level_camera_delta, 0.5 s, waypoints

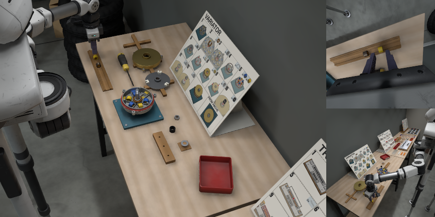R -273 1076 1399, 0 100 0, -26 0 96, 29. Base. Camera 1982, 2 72 70, 100 -3 0

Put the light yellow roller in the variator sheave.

R502535501 B500500500
